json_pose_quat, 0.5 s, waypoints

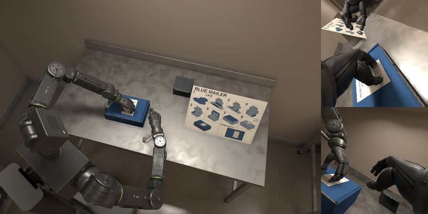R 559 -42 165, 38 72 -58, 49 37 79, 24, tips 13 21 104, 20 58 105, 5 57 105, -8 34 55, -18 33 50. L 517 107 90, 0 1 -100, -46 89 1, 36, tips 12 -15 104, 17 -64 105, 3 -64 106, -10 -64 102, -23 -66 92. Base. Camera 73 -534 1444, 38 32 -87, 64 -77 0
{"right": {"position": [0.559, -0.042, 0.165], "rotation": [0.053, 0.326, 0.827, 0.455], "gripper": 0.024, "thumb": [0.013, 0.021, 0.104], "index": [0.020, 0.058, 0.105], "middle": [0.005, 0.057, 0.105], "ring": [-0.008, 0.034, 0.055], "little": [-0.018, 0.033, 0.050]}, "left": {"position": [0.517, 0.107, 0.090], "rotation": [0.002, 0.238, -0.971, -0.003], "gripper": 0.036, "thumb": [0.012, -0.015, 0.104], "index": [0.017, -0.064, 0.105], "middle": [0.003, -0.064, 0.106], "ring": [-0.010, -0.064, 0.102], "little": [-0.023, -0.066, 0.092]}, "base": [0.000, 0.000, 0.000]}

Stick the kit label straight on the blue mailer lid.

{"right": {"little": [-0.017, 0.033, 0.049]}, "left": {"position": [0.515, 0.106, 0.085], "rotation": [0.002, 0.238, -0.971, -0.004], "gripper": 0.041, "thumb": [0.013, -0.011, 0.104], "index": [0.017, -0.067, 0.105], "middle": [0.004, -0.067, 0.106], "ring": [-0.010, -0.067, 0.102], "little": [-0.023, -0.069, 0.092]}}
